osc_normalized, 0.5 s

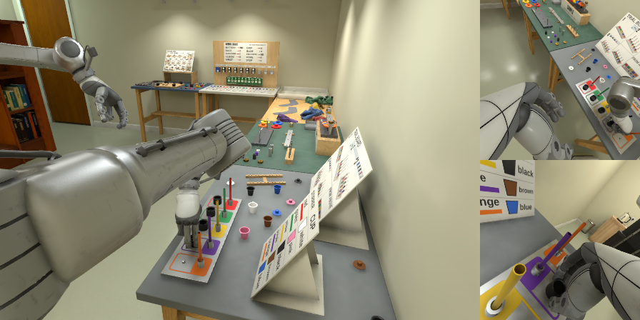R 512 83 32, -1 1 -100, -72 -70 0, 24, tips 15 30 134, 26 71 135, 6 70 135, -11 47 61. L 469 400 339, -25 -65 -72, -84 -23 50, 47, tips 13 -19 134, 26 -82 136, 7 -82 136, -11 -43 71. Base. Camera 115 -455 579, 68 61 -40, 67 -74 1

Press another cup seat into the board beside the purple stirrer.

[0.003, 0.004, 0.065, 0.000, 0.000, 0.000, 0.80, -0.003, -0.045, 0.014, 0.002, 0.017, 0.005, 0.005, 0.016, 0.007, 0.000, -0.007, 0.006, 0.002, 0.000, -0.001, 0.000, 0.000, 0.000, 0.10, 0.000, 0.000, 0.000, 0.000, 0.000, 0.000, 0.000, 0.000, 0.000, 0.000, 0.000, 0.000, 0.000, 0.000, 0.000]
